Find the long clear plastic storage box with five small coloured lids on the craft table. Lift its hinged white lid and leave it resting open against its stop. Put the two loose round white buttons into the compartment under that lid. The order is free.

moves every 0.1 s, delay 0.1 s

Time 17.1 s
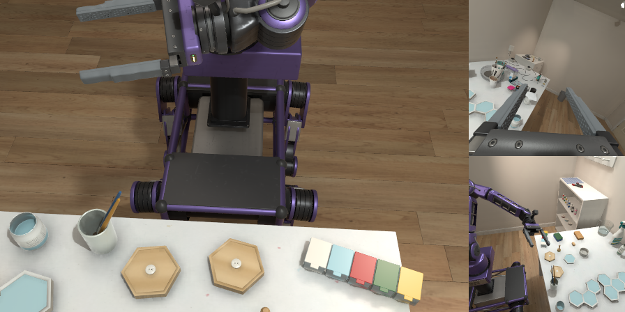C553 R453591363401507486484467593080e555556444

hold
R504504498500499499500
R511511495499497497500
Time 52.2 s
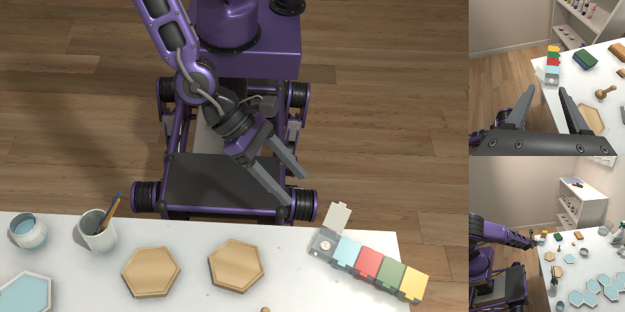C553 R528663355565567465452500412050e453553425

hold
hold
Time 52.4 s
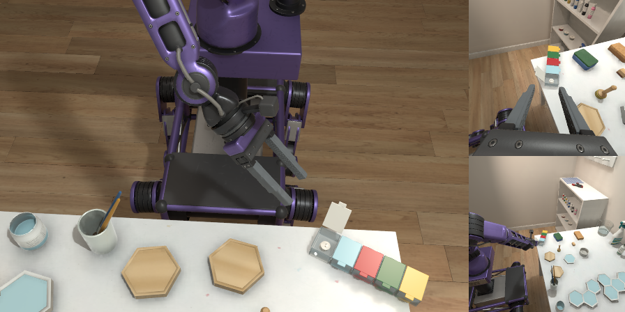C553 R528663355565567465452500412050e453553425

hold
hold
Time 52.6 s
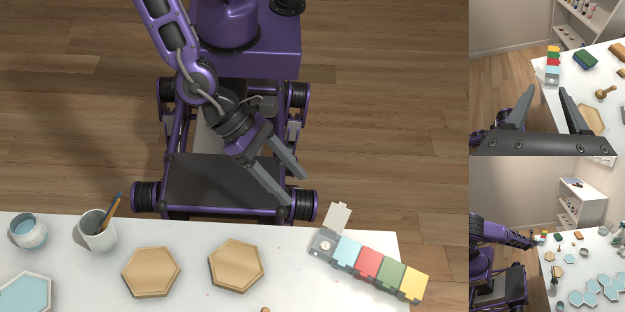C553 R528663355565567465452500412050e453553425

hold
hold
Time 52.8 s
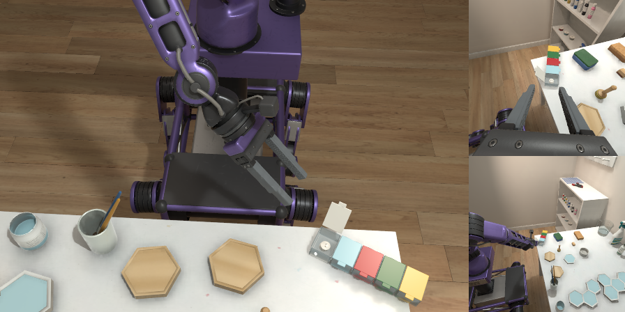C553 R528663355565567465452500412050e453553425

done
